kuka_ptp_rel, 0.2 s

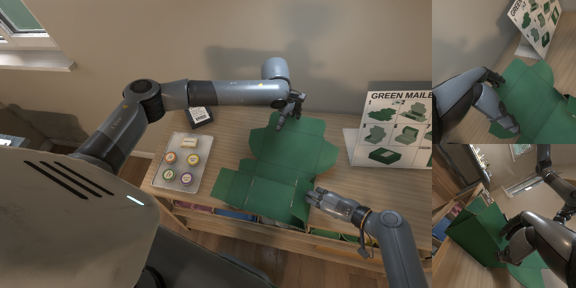R joints -9 45 -10 107 107 -55 -106, 456 -197 873, 45 42 -79, -7 90 43, 34, tips 17 21 124, 26 72 125, 6 72 124, -13 40 67. L joints 78 33 -78 81 74 -64 53, 634 -29 1022, -32 -2 -95, -91 28 30, 96, tips 17 9 123, 29 -103 125, 6 -103 124, -13 -40 67. Torso joints 753. Base. Camera 112 -113 1649, 45 36 -82, 44 -89 -15

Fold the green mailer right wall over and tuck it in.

R: GRIP(34.5)
L: PTP_REL {A1 3.65, A2 -7.96, A3 0.18, A4 -12.94, A5 1.97, A6 -2.78, A7 2.39}
L: GRIP(95.3)
